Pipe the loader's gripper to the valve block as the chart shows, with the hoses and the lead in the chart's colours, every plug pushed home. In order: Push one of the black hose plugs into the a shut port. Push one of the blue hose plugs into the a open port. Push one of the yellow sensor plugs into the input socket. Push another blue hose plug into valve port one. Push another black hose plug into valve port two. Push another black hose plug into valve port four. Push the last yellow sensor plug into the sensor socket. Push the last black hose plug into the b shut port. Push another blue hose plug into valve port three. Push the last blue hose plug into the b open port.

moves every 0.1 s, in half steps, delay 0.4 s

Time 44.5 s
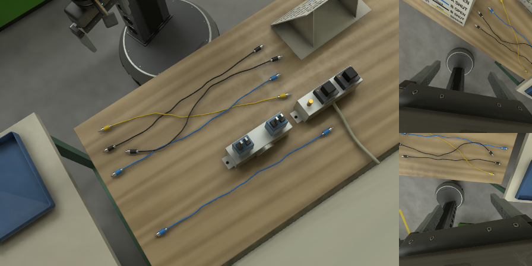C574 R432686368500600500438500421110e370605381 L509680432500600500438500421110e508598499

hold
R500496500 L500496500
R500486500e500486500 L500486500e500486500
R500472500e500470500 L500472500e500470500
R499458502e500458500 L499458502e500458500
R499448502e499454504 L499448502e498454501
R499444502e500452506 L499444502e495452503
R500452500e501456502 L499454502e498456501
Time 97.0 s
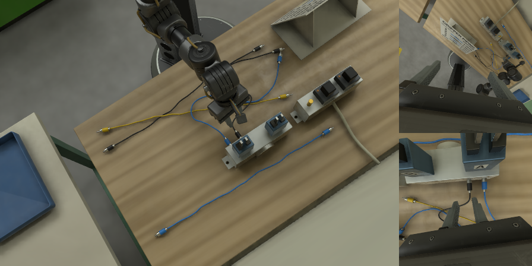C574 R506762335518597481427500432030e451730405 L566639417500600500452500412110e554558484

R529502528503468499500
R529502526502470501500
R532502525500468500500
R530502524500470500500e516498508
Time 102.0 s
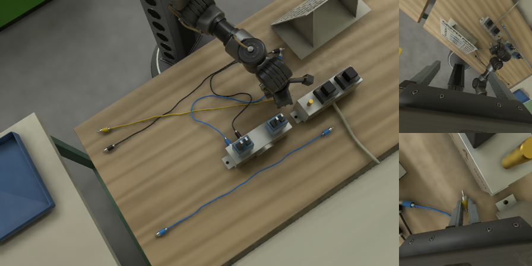C574 R544778358525597506524500403012e476726410 L566639417500600500452500412110e554558484

R500480504500526500500
R502486505500530500500
R504490504500530500500
R504494504500530500500
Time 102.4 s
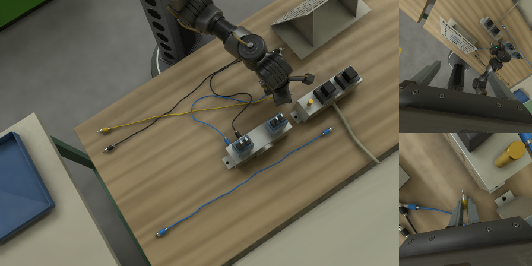C574 R544775358526597504515500401012e475727410 L567639417500600500452500412110e554558484

R502496505500530500500
R503496508500530500500
R503496508500530500500
R504496506501530498500
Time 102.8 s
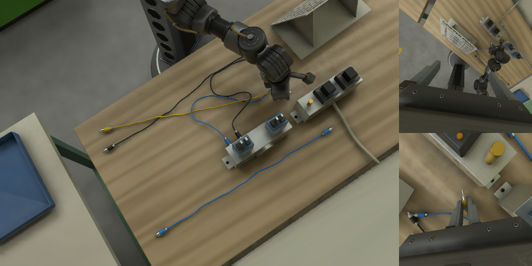C574 R545772359526597498491500400012e470728407 L566639417500600500452500412110e554558484

R504498504501530498500
R504498504500530500500
R507498504500530500500
R507498504500530500500
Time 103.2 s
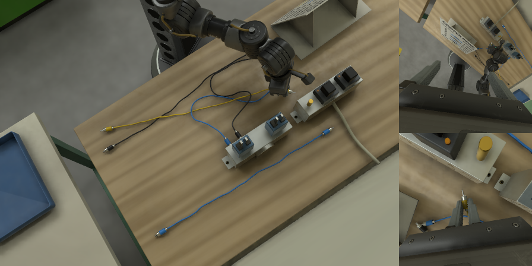C574 R546771361525597492469500405012e466729403 L566639417500600500452500412110e554558484

R505500503500530500500
R505502503502532501500
R508500502502534501500
R508500502500534500500
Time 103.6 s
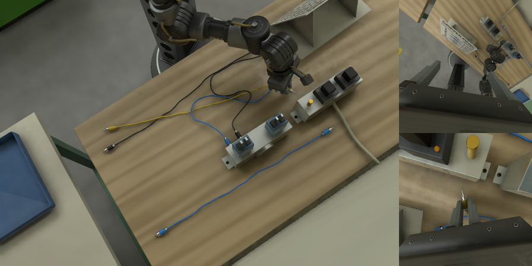C574 R547771362523596487449500414012e465728396 L566639417500600500452500412110e554558484

R507502499500532500500
R507502499500528500500
R508500497500522500500
R509502496500516500500
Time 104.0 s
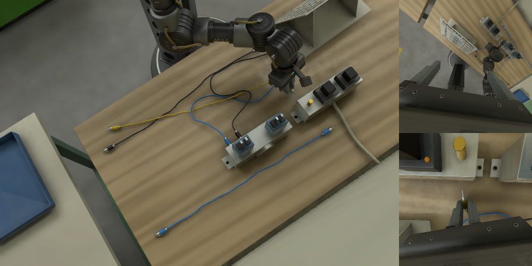C574 R548771362519597482432500427012e466727391 L566639417500600500452500412110e554558484

R509500491500510500500
R509500491500506500500
R506500492
R504500497
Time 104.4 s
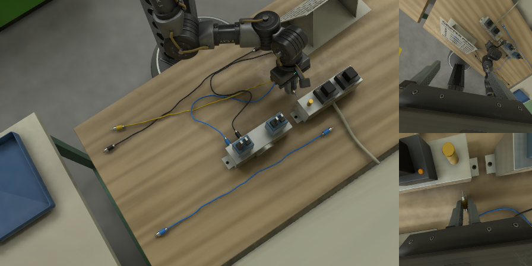C574 R550772361515597479419500441012e469726385 L566639417500600500452500412110e554558484

hold
hold
hold
hold
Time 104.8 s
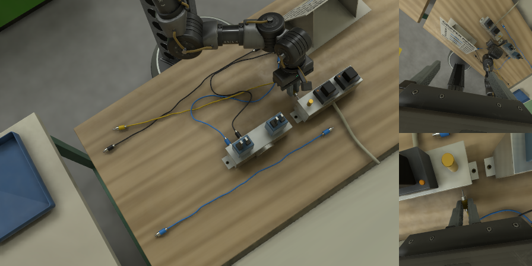C574 R551772360514597479417500444012e472725385 L567639417500600500452500412110e554558484

R500500500500502500500
hold
R500498500
hold
R501498498
R502498496
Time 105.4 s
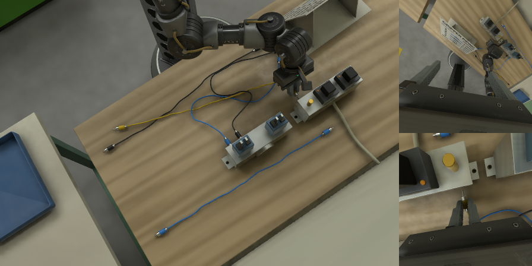C574 R551772360514597478417500445012e472725385 L566639417500600500452500412110e554558484

R502498496
R502500496
R501500494
R503500495
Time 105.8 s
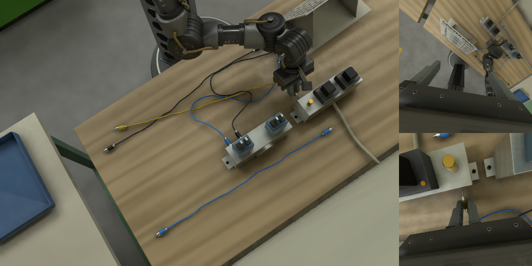C574 R551772359514597478417500445012e472725385 L566639417500600500452500412110e554558484

R502500496
R502500496
hold
hold
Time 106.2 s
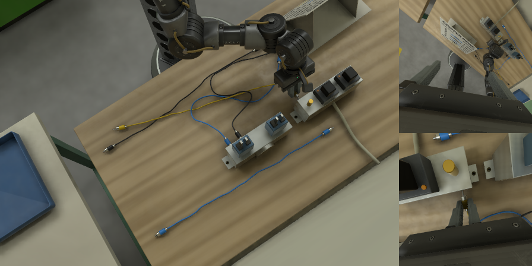C574 R552772358514597479417500445012e472725385 L566639417500600500452500412110e554558484

hold
hold
hold
R501498498
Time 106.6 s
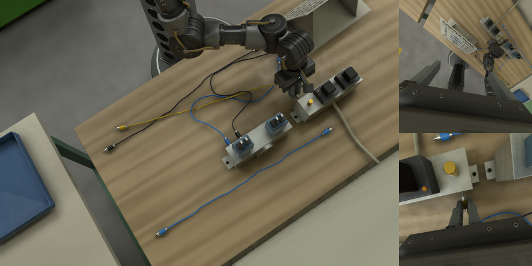C574 R552772358514597479417500445012e473725385 L567639417500600500452500412110e554558484

R502498496
R501498494
R502498492
hold
R502498492
R504498493
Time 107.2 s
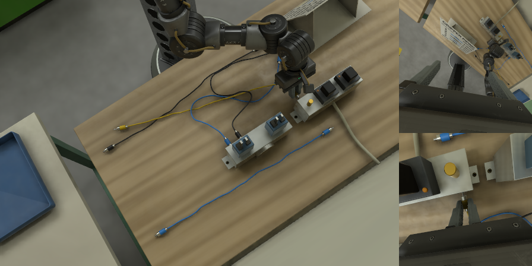C574 R552772358514597479417500445012e473725385 L567639417500600500452500412110e554558484

R504498493
R504498493
R505498491
R505500489
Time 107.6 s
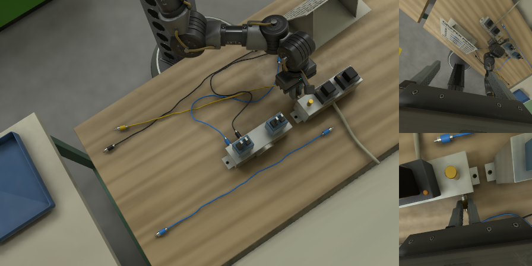C574 R553772357514597479417500445012e474725386 L567639417500600500452500412110e554558484

R505500487
R505500487
R507498486
R508498484
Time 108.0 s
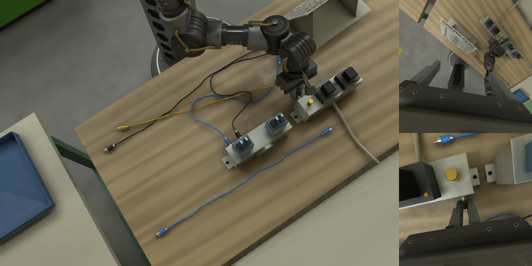C574 R553772357514597479417500445012e474725386 L566639418500600500452500412110e554558484

R507498486
R506498488
R508498484
hold
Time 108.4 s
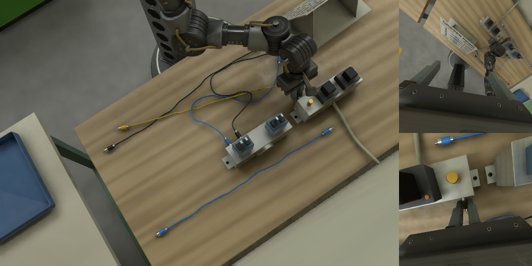C574 R554772356514597479417500445012e475725386 L566639418500600500452500412110e554558484

hold
hold
R506496487
R504496493
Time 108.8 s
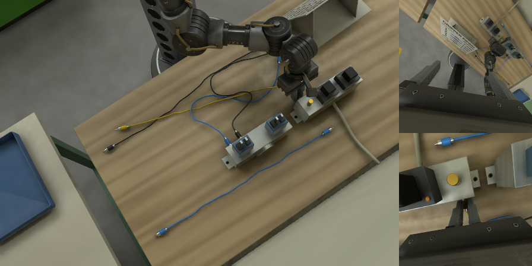C574 R554772356513597480417500445012e476724386 L566639418500600500452500412110e554558484

R502496496
R500496500
R498496504
hold
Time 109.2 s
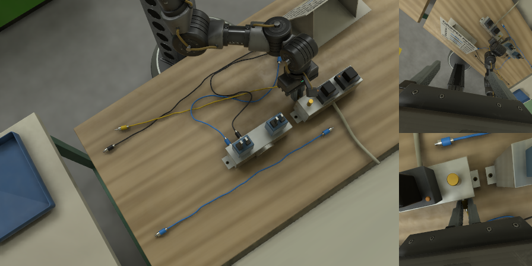C574 R554772356513597480417500445012e476724386 L566639418500600500452500412110e554558484

hold
R498496504
hold
hold
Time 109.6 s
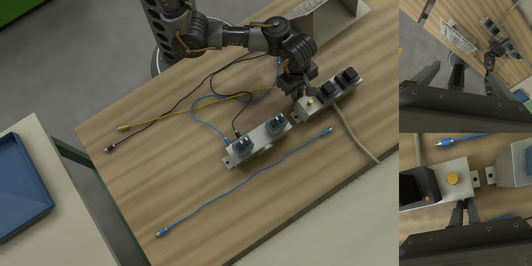C574 R554772356514597479416500445012e475725386 L567639417500600500452500412110e554558484

R499496502
R500496500500500500514
hold
hold
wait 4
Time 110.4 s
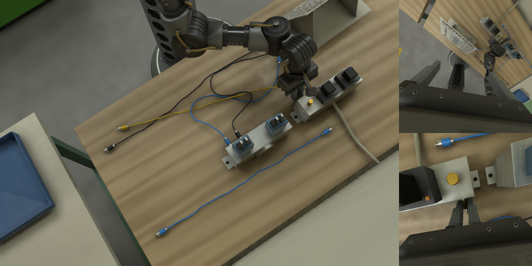C574 R554772356514597479416500445013e475724386 L567639417500600500452500412110e554558484

R499492502
R498482504
R497472505
R495466506
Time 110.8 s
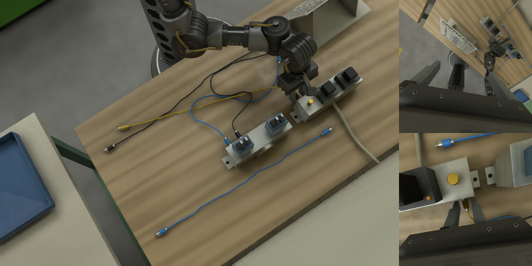C574 R554771356514597478416500445026e475724385 L566639417500600500452500412110e554558484

R496476503
hold
hold
hold
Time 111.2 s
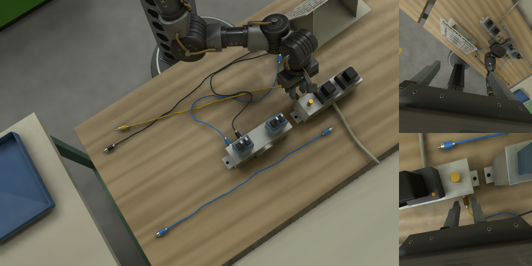C574 R553767357514597478416500445026e474724382 L567639417500600500452500412110e554558484

R496500503500494500505
R492500507502488501500
R488500510502480501500
R487500512504476502497
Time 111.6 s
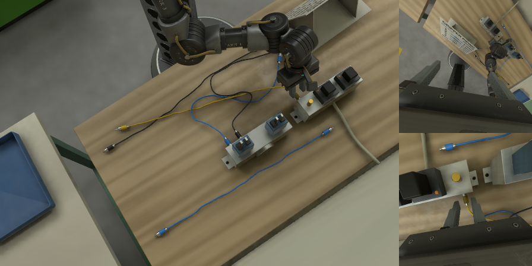C574 R553765357514597478416500445026e474723379 L567639417500600500452500412110e554558484

R486498515503472504500
R486496520503468504500
R486496520503468504500
R486500520503468504500
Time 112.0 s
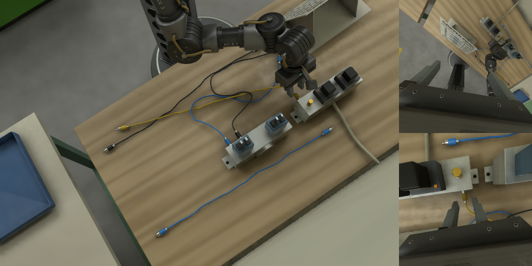C574 R551765358516597481423500437031e472724381 L566639417500600500452500412110e554558484

R487500518501466503500
R488500519502466501500
R492498516502468501500
R493500514501468503500
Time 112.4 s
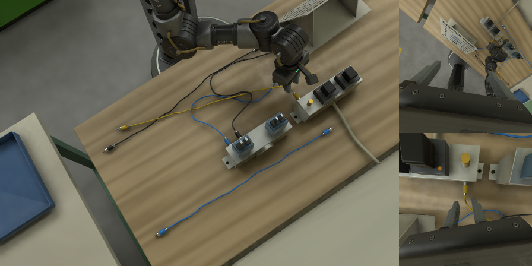C574 R548765362517598487439500421028e468726385 L567639417500600500452500412110e554558484

R493500514499466502500
R492500516499468502500
R494500517502468501500e499502515
R496500516502468501500
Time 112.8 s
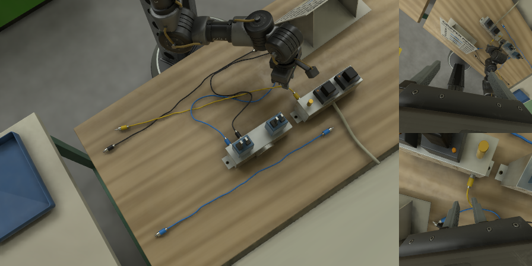C574 R546765366518598493463500407028e466728392 L566639417500600500452500412110e554558484

R497502514499468502500
R497502514499468502500
R496502516499466502500
R496502516500466500500
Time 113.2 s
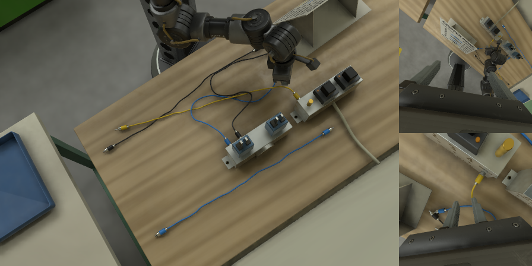C574 R545765369519598497483501401028e465728395 L566639417500600500452500412110e554558484

R496502516500468500500
R496500516499468502500
R495500513499468502500
R495502513500466500500
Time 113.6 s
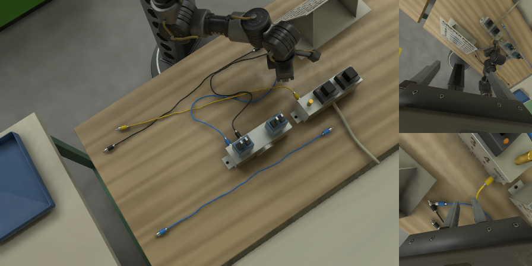C574 R544765372518598501508500400028e466728399 L567639417500600500452500412110e554558484

R495504513500466500500
R497502514500468500500
R497502514500468500500
R497504514500468500500
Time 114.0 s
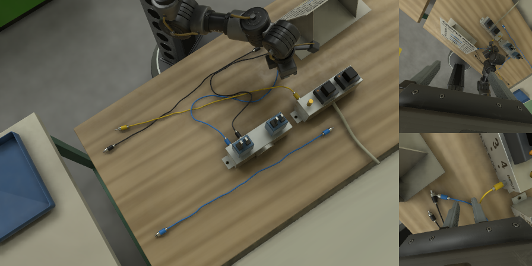C574 R543765375517598505531500405028e466729403 L566639417500600500452500412110e554558484

R497504514500468500500
R497504514500468500500
R498504517500466500500
R498506517500466500500
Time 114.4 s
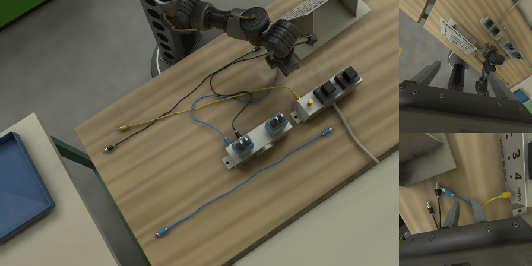C574 R543766378515598509553500415028e467728407 L566639417500600500452500412110e554558484

R501506516500468500500
R502506514500468500500
R501506516500466500500
R501508516500468500500
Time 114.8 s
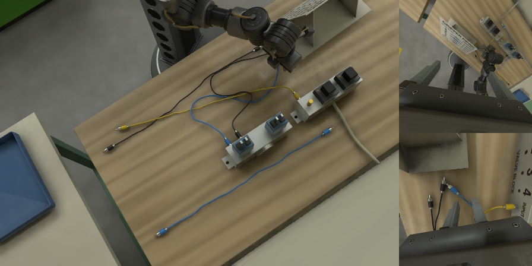C574 R542767381512598512572500431028e468728409 L566639417500600500452500412110e554558484

R502510519500468500500
R502512519500468500500
R502516519500470500500
R501520516500474500500e500500496
